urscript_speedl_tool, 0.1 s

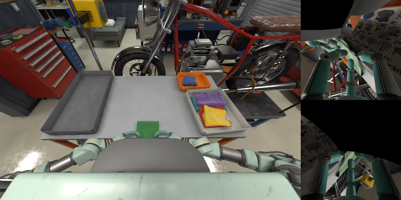R 34 596 178, -84 47 29, -44 -88 15, 21, tips 0 -18 147, 16 9 146, -16 9 147. L -66 597 176, 82 47 32, -44 88 -17, 21, tips 0 18 147, 16 -9 146, -16 -10 146. Base. Head 0 52. Camera 1490, 0 79 61, 100 0 0

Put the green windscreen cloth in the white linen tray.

speedl(in_tool([-0.007, -0.009, -0.017, 0.00, 0.00, 0.00]), a=5) # right
rq_move(234) # right
set_thumb([0.000, 0.000, 0.000]) # right
set_index([0.000, 0.000, 0.000]) # right
set_middle([0.016, -0.004, 0.001]) # right
speedl(in_tool([-0.004, 0.005, -0.010, 0.00, 0.00, 0.00]), a=5) # left
rq_move(232) # left
set_thumb([0.000, 0.000, 0.000]) # left
set_index([0.000, 0.000, 0.000]) # left
set_middle([0.000, 0.000, 0.000]) # left
set_base([0.000, 0.000, 0.00])
set_head([0.00, 0.00])
